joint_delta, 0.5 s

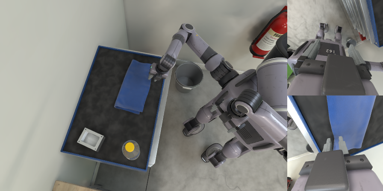R joints -50 85 69 127 81 -104 -16, 331 -458 57, 21 -23 -95, 68 -66 31, 25. L joints 152 -3 -98 71 -28 100 -105, 274 -55 293, 0 0 -100, 0 -100 0, 94. Torso joints 354. Camera 655 -55 1070, -20 -31 -93, -84 54 0

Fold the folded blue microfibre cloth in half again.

R491815380262690651559500 L499500500500500500500500
